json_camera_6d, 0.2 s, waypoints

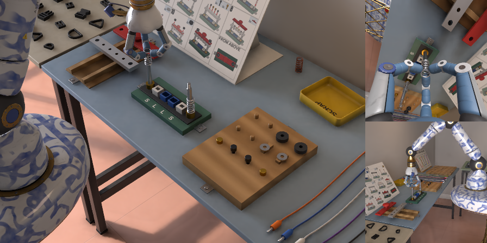R -87 -169 1474, 5 73 68, 76 -48 45, 13, tips 0 -16 131, 12 7 131, -12 7 131. Base. Camera 988, -5 -74 -67
{"arm": {"position": [-0.087, -0.169, 1.474], "rotation": [-0.654, -0.495, 0.573, 0.755, -0.476, 0.451], "gripper": 0.013, "thumb": [0.000, -0.016, 0.131], "index": [0.012, 0.007, 0.131], "middle": [-0.012, 0.007, 0.131]}, "base": [0.000, 0.000, 0.000]}

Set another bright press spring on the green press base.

{"arm": {"position": [-0.086, -0.153, 1.489], "rotation": [-0.654, -0.495, 0.573, 0.755, -0.476, 0.451], "gripper": 0.000, "thumb": [0.000, -0.011, 0.128], "index": [0.003, 0.002, 0.124], "middle": [-0.003, 0.002, 0.125]}, "base": [0.000, 0.000, 0.000]}
